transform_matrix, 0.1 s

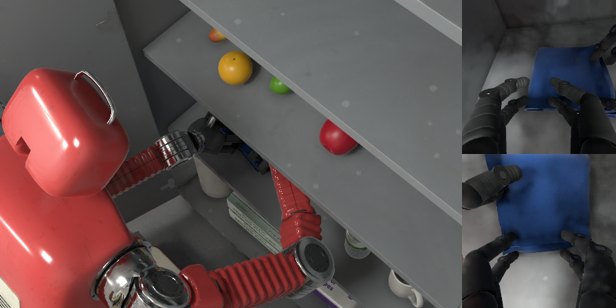R 614 -5 438, 18 19 -96, 98 -15 15, 72, tips 18 -44 146, 18 44 147, -18 45 147, -18 -44 147. L 586 123 450, 79 6 -62, -2 -99 -11, 34, tips 18 25 147, 18 -25 147, -18 -25 147, -18 25 147. Camera 30 -637 2071, 27 38 -88, 72 -69 -8
right matrix: 0.119 0.976 0.183 0.614 0.969 -0.155 0.191 -0.005 0.215 0.155 -0.964 0.438; gripper: 0.072; thumb: 0.018 -0.044 0.146; index: 0.018 0.044 0.147; middle: -0.018 0.045 0.147; ring: -0.018 -0.044 0.147
left matrix: 0.618 -0.017 0.786 0.586 -0.097 -0.994 0.055 0.123 0.780 -0.111 -0.615 0.450; gripper: 0.034; thumb: 0.018 0.025 0.147; index: 0.018 -0.025 0.147; middle: -0.018 -0.025 0.147; ring: -0.018 0.025 0.147

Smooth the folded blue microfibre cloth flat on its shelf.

right matrix: 0.117 0.975 0.187 0.615 0.970 -0.153 0.191 -0.005 0.215 0.159 -0.964 0.437; thumb: 0.018 -0.044 0.147; ring: -0.018 -0.045 0.146
left matrix: 0.620 -0.018 0.784 0.586 -0.100 -0.993 0.056 0.128 0.778 -0.113 -0.618 0.449; middle: -0.018 -0.026 0.146; ring: -0.018 0.026 0.147
